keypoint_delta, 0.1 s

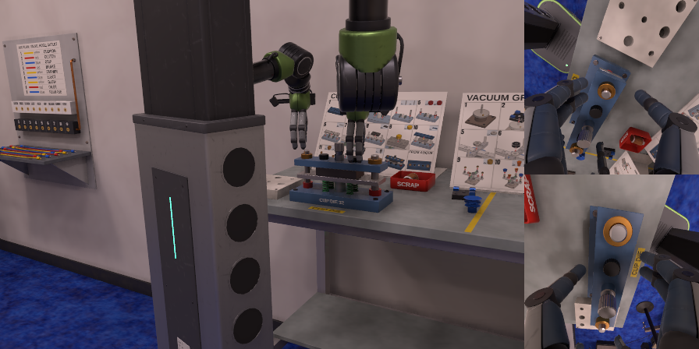R 243 247 1260, 0 100 0, -34 0 -94, 75, tips 0 -45 146, 12 47 147, -12 47 146. L 101 224 1355, 0 100 0, 23 0 97, 65, tips 0 41 145, 12 -40 146, -12 -40 146. Base. Camera 387, -1 23 97, 100 5 0

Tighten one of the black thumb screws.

R496500503491500482509500518t500510486i500488488m500488487 L459487526491500505508500493t500501500i500499500m500499500 B500500500
